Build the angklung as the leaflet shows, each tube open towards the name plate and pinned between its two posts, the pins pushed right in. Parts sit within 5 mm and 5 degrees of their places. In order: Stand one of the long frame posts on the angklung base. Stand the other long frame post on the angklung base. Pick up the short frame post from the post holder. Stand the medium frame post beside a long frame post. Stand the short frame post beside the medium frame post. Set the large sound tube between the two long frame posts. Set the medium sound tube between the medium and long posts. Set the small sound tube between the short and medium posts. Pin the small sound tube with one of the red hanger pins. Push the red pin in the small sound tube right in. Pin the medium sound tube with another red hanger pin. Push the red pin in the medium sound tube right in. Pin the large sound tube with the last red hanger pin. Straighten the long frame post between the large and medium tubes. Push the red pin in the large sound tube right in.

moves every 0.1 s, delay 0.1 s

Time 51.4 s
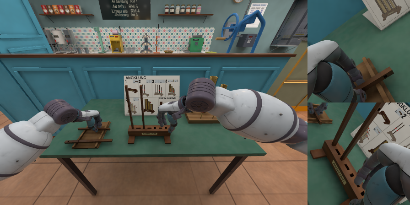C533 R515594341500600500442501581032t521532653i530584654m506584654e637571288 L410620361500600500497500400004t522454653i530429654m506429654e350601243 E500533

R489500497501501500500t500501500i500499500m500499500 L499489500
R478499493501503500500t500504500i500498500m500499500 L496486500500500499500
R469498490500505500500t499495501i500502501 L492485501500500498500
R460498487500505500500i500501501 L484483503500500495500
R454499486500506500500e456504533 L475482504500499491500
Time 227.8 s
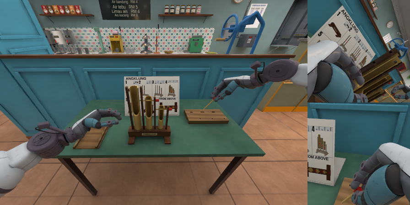C533 R586573376445583497503506600002t522548653i534570654m509570655e666528248 L456580338600501502502500400020t521462653i530422654m505422655e337586218 E500533

R464489492499502516500
R464489492498501516500e500501500
R465489492498501515500e499500503
R465489491499501515500e500502501
R465489490499502516500e500503501
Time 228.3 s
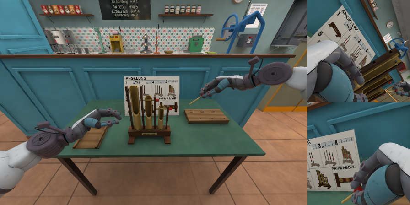C533 R566565371424565496504510599002t522548653i534570654m509570655e666529248 L456579338600501502502500400020t521462653i530422654m505422655e337586217 E500533

R465489490499502516500e499503503
R464488489499501515500e499502504
R463488489499501515500e498501506
R463489491499501515500e497501509
R464491493499501515500e495501513
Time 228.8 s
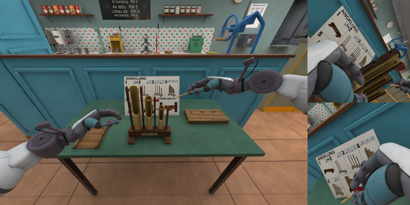C533 R546558365409541497503513599002t522548653i534570654m509570655e665530250 L456580338600501502502500400020t521462653i530422654m505422655e337586218 E500533

R466490492499502515500e495498512
R468490491499502514500e494493512
R472494491499501511500e493487513
R476498493499500509500
R480500494499500508500e490474513
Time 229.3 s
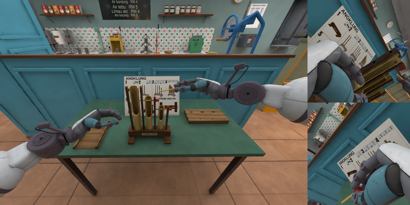C533 R527552361402517499502516599002t522548653i534570654m509570655e662527257 L456580338600500502502500400020t521462653i530422654m505422655e337587218 E500533

R484503495499501506500e490478512
R486501496500501505500
R486502495500501505500e494500511
R487504495499500505500e496503510
R489503496499500504500e497503508
